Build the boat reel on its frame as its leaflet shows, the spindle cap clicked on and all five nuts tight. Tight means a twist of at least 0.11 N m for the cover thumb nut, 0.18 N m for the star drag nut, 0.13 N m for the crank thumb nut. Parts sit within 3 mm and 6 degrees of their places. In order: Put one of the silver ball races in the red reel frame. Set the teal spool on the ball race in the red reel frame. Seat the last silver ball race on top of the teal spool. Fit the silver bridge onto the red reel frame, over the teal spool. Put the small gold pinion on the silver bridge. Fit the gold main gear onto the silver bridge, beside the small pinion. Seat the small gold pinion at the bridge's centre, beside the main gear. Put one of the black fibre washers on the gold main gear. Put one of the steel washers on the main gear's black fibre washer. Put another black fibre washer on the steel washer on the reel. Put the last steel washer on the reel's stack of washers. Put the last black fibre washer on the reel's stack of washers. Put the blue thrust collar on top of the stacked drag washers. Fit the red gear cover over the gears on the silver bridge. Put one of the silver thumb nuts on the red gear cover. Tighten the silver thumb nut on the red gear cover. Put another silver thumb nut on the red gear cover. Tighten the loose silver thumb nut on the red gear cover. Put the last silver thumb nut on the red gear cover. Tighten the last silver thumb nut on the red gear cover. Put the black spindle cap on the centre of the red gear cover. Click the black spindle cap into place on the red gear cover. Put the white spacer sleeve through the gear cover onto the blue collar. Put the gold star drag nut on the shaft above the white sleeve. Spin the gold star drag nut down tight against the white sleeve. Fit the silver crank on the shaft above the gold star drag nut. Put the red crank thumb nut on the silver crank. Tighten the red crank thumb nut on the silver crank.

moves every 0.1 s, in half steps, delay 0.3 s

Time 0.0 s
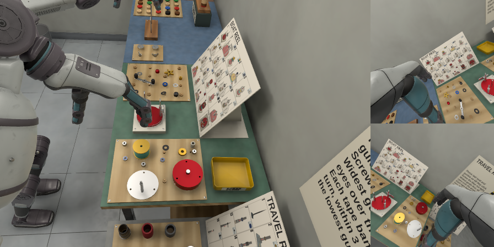C551 R467603335500600500599500513119t521487652i530630654m506630655e416622246 L466599459500600500401500488119t521514652i530370654m506370654e396623527

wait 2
R500502500 L500502500
Re496498498 Le496496502
Re494494496 Le492494502
Re492492494 Le492492502
Re490492494 L500502500e490494504
Re488490494 Le488492504
Re486488492 Le488490504
R500502500e486486492 Le486490504
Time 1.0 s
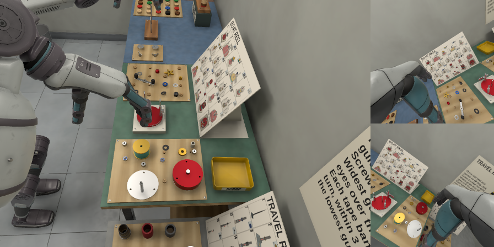C551 R467603335500600500599500513119t521487652i530630654m506630655e415621245 L466599459500600500401500488119t521514652i530370654m506370654e395622528

Re484486492 Le484488506
Re484482490 Le482486506
R500502500e482482490 L500502500e482486506
Re480480490 L500502500e482484506
Re480478488 L500502500e480482506
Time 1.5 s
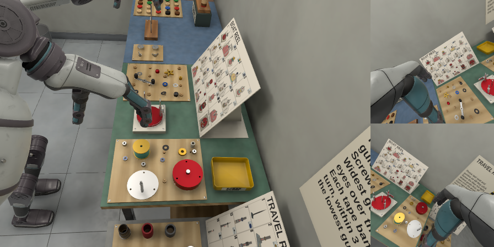C551 R467603335500600500599500513119t521487652i530630654m506630655e411617244 L466599459500600500401500488119t521514652i530370654m506370654e391619529

Re480478488 Le480482506
R500502500e480478490 Le480482506
Re480476490 Le480482506
Re480476490 Le480482504
Re478474490 L500502500e478480506
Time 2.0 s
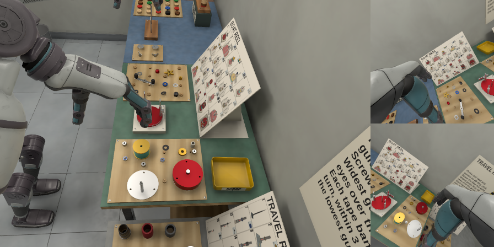C551 R467603335500600500599500513119t521487652i530630654m506630655e407612241 L466599459500600500401500488119t521514652i530370654m506370654e386614530

Re478472490 Le476476506
Re478470490 Le476476506
Re478470490 Le476474506
Re478470490 Le476474504
R500502498e476468490 L500502500e476474504
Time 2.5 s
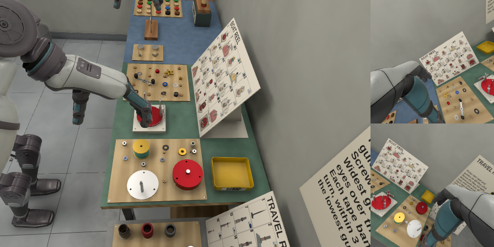C551 R467603335500600500599500513119t521487652i530630654m506630655e401605238 L466599459500600500401500488119t521514652i530370654m506370654e381609532

Re478468490 Le476472504
Re480468492 Le478472504
Re482470494 Le478474502
Re480470496 Le478474502
Re480468496 Le476470500
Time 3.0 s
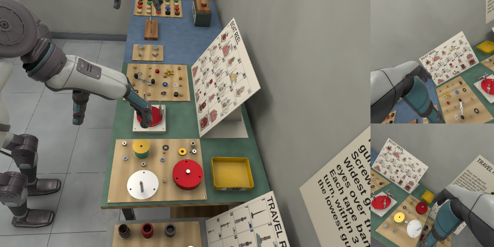C551 R467603334500600501599500513119t521487652i530630654m506630655e395597236 L466599459500600500401500488119t521513652i530370654m506370654e375602533

R500502500e478464496 Le474468500
Re476460496 L498500500e472464500
R500500500500500500500e476460496 Le472462500
Re476460498 Le472462498
Re476460498 Le472462496
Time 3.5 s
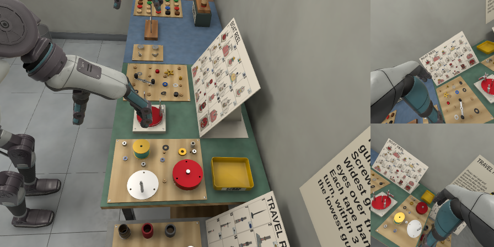C551 R467604335500600501599500513119t521487652i530630654m506630655e390589234 L466599459500600500401500488119t521514652i530370654m506370654e369594533

R500500498e476462498 Le474462496
Re478468500 L498500500e478468496
R500500500e482474502 Le480474496
R500498500e486478502 Le484476496
R500496500e488480502 L500496500e486478496
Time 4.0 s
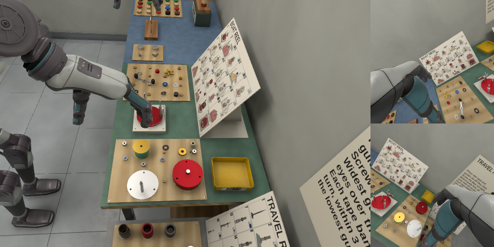C551 R467603335499600500599500513119t521487652i530630654m506630655e384578234 L466599459500600500401500488119t521514652i530370654m506370654e362584533

R500498500e488484502 Le488484496
R500494500500500498500e490486502
R500496500e492490502 L500496500
Re496492500
R500496500
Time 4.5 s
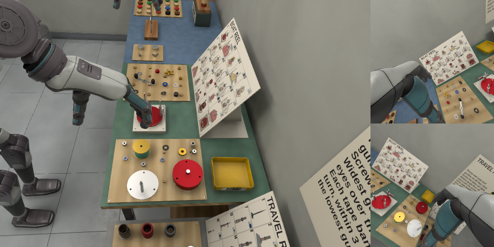C551 R467603335499600501599500513119t521487652i530630654m506630655e380572235 L466599459500600500401500488119t521514652i530370654m506370654e358578531

R500498500
hold
hold
hold
hold
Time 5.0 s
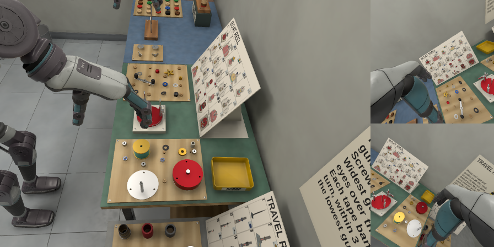C551 R467604335500600500599500513119t521487652i530630654m506630655e379571235 L466599459500600500401500488119t521514652i530370654m506370654e357577531

L500498500 B506501499
B519503496
B535505492
B547507489
B552507488
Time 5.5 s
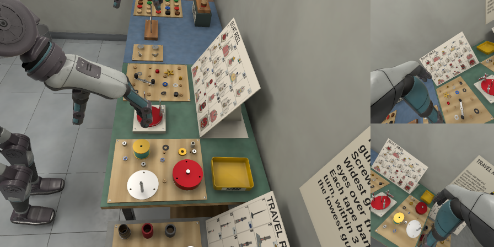C551 R468603334500600501599500513119t521487652i530630654m506630655e380571235 L467598459501600500401501488119t521514652i530370654m506370654e358576531

B549507489
B538505491
B522503495
hold
hold
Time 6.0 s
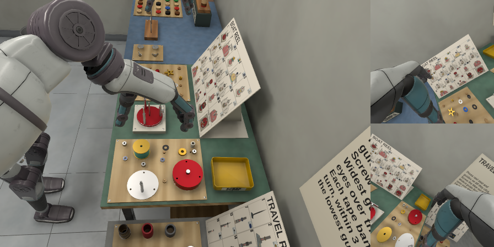C551 R492604335499600500600501509119t521486652i530630654m506630655e397571238 L496600459499600500400499492119t521514652i530370654m506370654e385577535

hold
hold
hold
hold
hold
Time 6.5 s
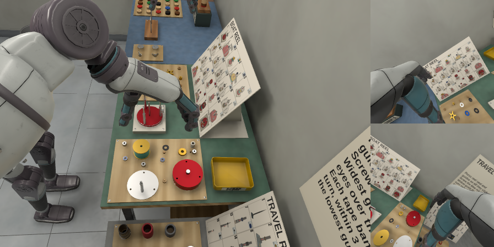C551 R492602334500600501600499508119t521486652i530630654m506630655e401571238 L497598458501600500400501493119t521514652i530370654m506370654e392576535

hold
hold
hold
hold
hold
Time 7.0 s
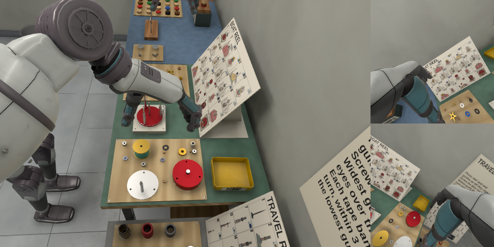C551 R493603334500600501600500508119t521486652i530630654m506630655e401571239 L498599459500600500400500493119t521514652i530370654m506370654e392576535

R500500504502502500500
R496500508506502502500
R494502514510504504500
R494504518514506504500
R494504522518506504500e496498496
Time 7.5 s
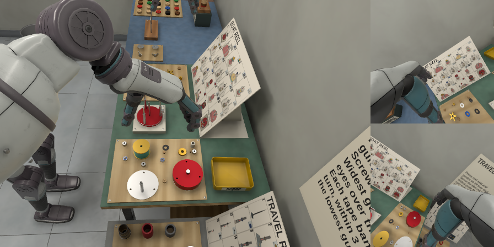C551 R493603335500600502600500508119t521486652i530630654m506630655e401571239 L498599459500600500400500493119t521514652i530370654m506370654e392576535

R492504526522508506500e494496494
R490504530526510508500e494500496
R486504534528512512500e494504498
R486502536532514514500e494504498
R486498540536516514500e492502496
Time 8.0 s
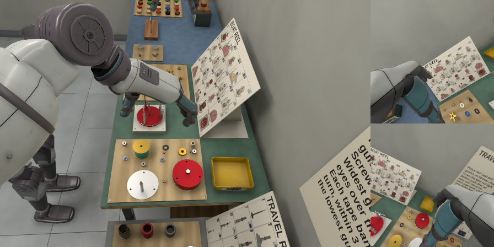C551 R491604341495598517600504502119t521486652i530630654m506630655e400571238 L498599459500600500400500493119t521514652i530370654m506370654e392577535

R484500544538518518500e492504496
R482496546540520520500e492506496
R484490546542524522500e492506496
R484488544546526526500e490506496
R484482544548526530500e490504496
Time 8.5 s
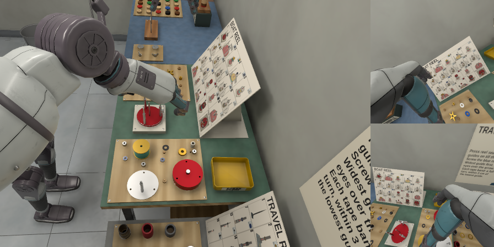C551 R487604353487587548598520491119t521486652i530630654m506630655e399572238 L498599459500600500400500493119t521514652i530370654m506370654e392576535

R484480544550528534500e490506496
R488476542552530538500e490506496
R490472538552532542500e488506494
R494468532552532544500e488506494
R496468528554534548500e488508494
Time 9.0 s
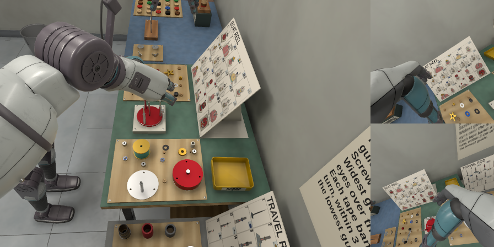C551 R482598367484554583584551483119t521486652i530630654m506630655e397574237 L498599459500600500400500493119t521514652i530370654m506370654e392576535

R502464524556536554500e488508496
R506462518556536558500e488506496
R510466510557534560500e488506496
R514472504557534564500e488508496
R520472498557536568500e488506496
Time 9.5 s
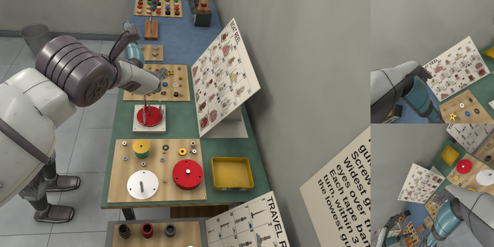C551 R482586376501503600548588497119t521486652i530630654m506630654e394576236 L498598459500600500400500493119t521514652i530370654m506370654e392577535

R524474492557534570500e486506496
R526484486559532572500e486508496
R528490480559532574500
R528494476559532576500
R530498474561530575500
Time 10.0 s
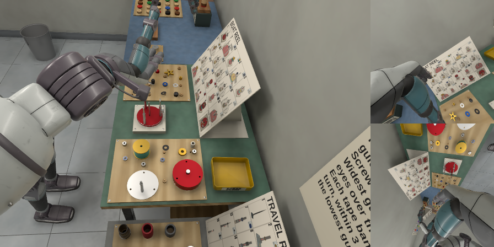C551 R489577375542467584494592539119t521486652i530630654m506630654e391577235 L498599459500600500400500493119t521514652i530370654m506370654e392576535

R530506472563530575500
R530512468563530577500
R528516466563528575500
R526520466565528573500
R526528466567530573500
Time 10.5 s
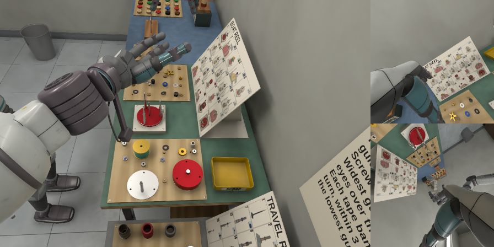C551 R499578366585477547463538585119t521486652i530630654m506630654e388579234 L498599459500600500400500493119t521514652i530370654m506370654e392576535

R524532464567530571500e490514500
R522536464569530569500e490512500
R522540462571534569500e492514500
R522546460571538569500e494514502
R520556460569542565500e496518506
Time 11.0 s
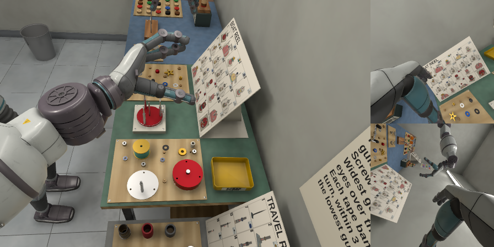C551 R507587355595522521489462592119t521486652i530630654m506630654e385580233 L498599459500600500400500493119t521514652i530370654m506370654e392576535

R518554460561544559500e500518508
R514560464548542554500
R508564470536540548500
R504558476524538542500
R496560482514534540500e514522520
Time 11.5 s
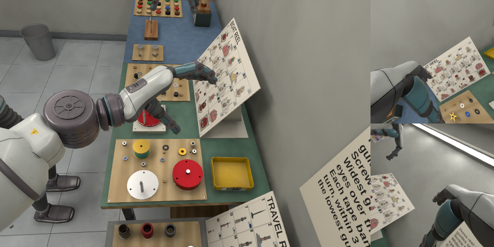C551 R511602345574565517552429547119t521486652i530630654m506630654e384583233 L498599459500600500400500493119t521514652i530370654m506370654e392576535

R488560490508528538500e514526522
R482556494502522536500e516524520
R476556498498516534500e518522520
R474550502494512532500e518520520
R472542504494510530500e518516520
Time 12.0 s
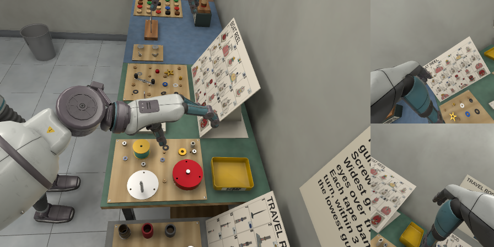C551 R509619339549586513585449514119t521486652i530630654m506630654e386589237 L498598459500600500400500493119t521514652i530370654m506370654e392576535

R468540506494508530500e516516518
R466536508494504528500e516516518
R468528508494502526500e514512516
R468524506494500524500e512510514
R472522506494500520500
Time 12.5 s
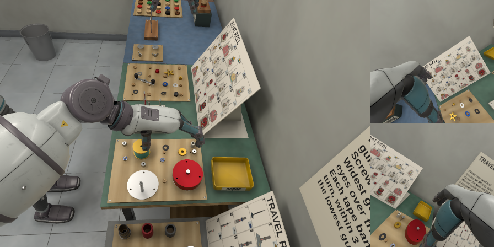C551 R500633339524597506597476506119t521486652i530630654m506630654e390594242 L498599459500600500400500493119t521514652i530370654m506370654e392576535

R474520506496500518500
R480512506496500514500
R484508504498500512500
R488508504498498508500e502508506
R494504502
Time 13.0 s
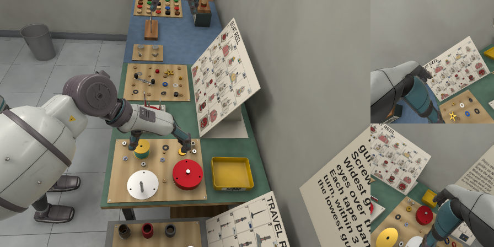C551 R492639341505600501600495507119t521486652i530630654m506630654e393597245 L498599459500600500400500493119t521514652i530370654m506370654e392576535

R496502502500500502500
R500498500
hold
hold
L496512500
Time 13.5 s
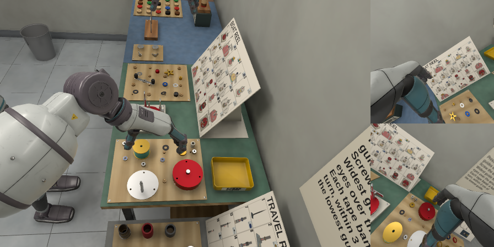C551 R489640342500600500600500507119t521486652i530630654m506630654e394598246 L498599459500600500400500493119t521514652i530370654m506370654e392576535

L488528498
L478554496
L468572494
L460590492
L460598492
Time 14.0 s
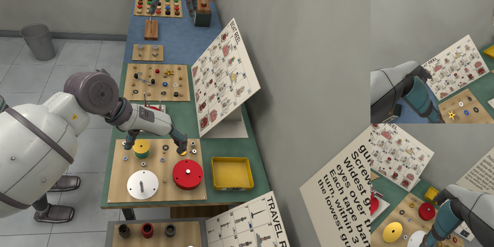C551 R489640341500600500600500507119t521486652i530630654m506630654e394598246 L496603458500600500400500492119t521514652i530370654m506370654e391577536

L460598490e460526510
L462592492
L468576494
L472564496
L482540496
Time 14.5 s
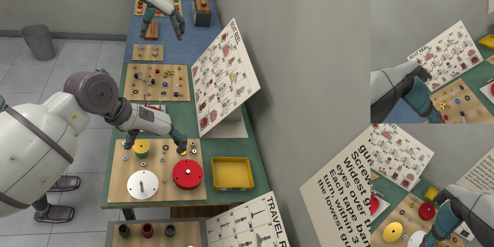C551 R489640342500600500600500507119t521486652i530630654m506630654e394598246 L486627456500600500400500492119t521514652i530370654m506370654e381586538

L490524498
L496512498
hold
hold
hold
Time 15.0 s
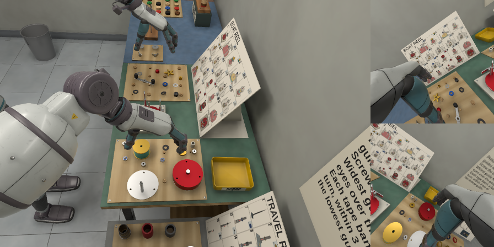C551 R489640342500600500600500507119t521486652i530630654m506630654e394597246 L481639455500600500400500492119t521514652i530370654m506370654e375590539

Rm500499500
Ri497500500m500482500
Ri494500500m501443481
Ri493500499m502433457
Ri494500499m502447442
Rm502477457
Ri499500500
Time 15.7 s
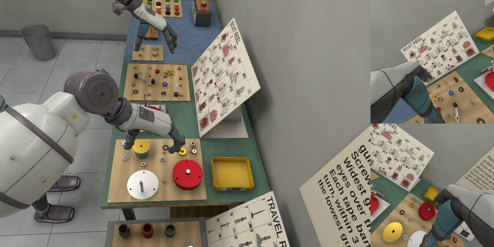C551 R489640342500600500600500507103t521486652i526629653m506591647e394597246 L481639455500600500400500492119t521514652i530370654m506370654e375590539

Rm500499494
Rm500500498
hold
R500502500t500501500i500492502
R500510502500494500500t500505501i500489502
R502522506500488500500t500508501i500487501
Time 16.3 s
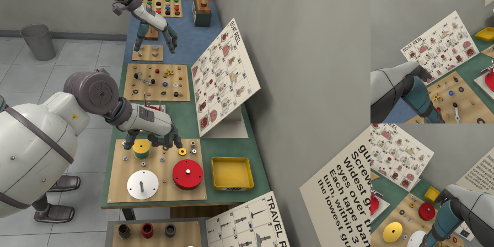C551 R489640342500600500600500507085t521486652i522629653m508554593e394597246 L481639455500600500400500492119t521514652i530370654m506370654e375590539

R506540510498482500500t500510501i500488500
R508552514500476500500t500510501i500489500
R508558516500472500500t500511500i500490500
R510558516500470500500t500511500i500489494
R508560516500470500500t500511500i501489489
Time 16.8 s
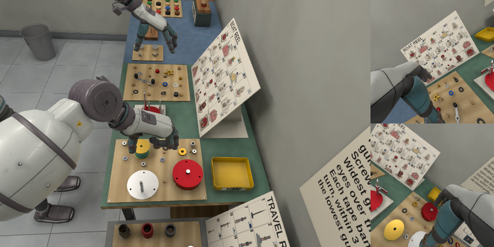C551 R490646343500600499598500517067t522496653i522613654m508554593e393598247 L481639455500600500400500492119t521514652i530370654m506370654e375590539

R508558516502472500500t500509498i502490484
R508558516502472500500t500510491i502491486
R508558516502472498500t502511485i502491492
R508556514500472498500t502510482i502491497
R508552512500474500500t502509487i501494499
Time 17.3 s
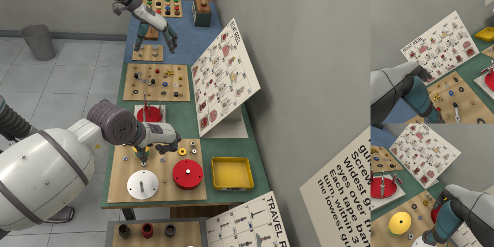C551 R492661348500600499590501543042t522512653i523594641m508554593e393601249 L481639455500600500400500492119t521514652i530370654m506370654e375590539

R508538510500480500500t501509494i501494500e514498508
R504524506502488500500t500510499i501495500
R502510504i500496500
R500504502500498500500t500503500
Rt500501500
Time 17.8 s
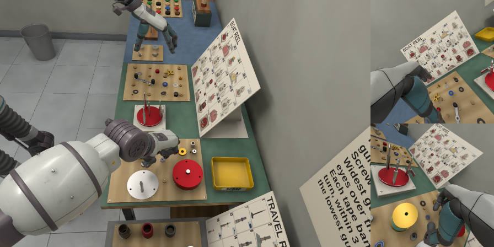C551 R494674351500600499578500562021t525528634i526583636m508554593e396603252 L481639455500600500400500492119t521514652i530370654m506370654e375590539

Rt500501499
Rt500503500
Rt500501499i500497499m500500499
Rt500505498i501494498m500500496
Rt500500499i500499500m501500500
Rt500501500i500502500m500500501
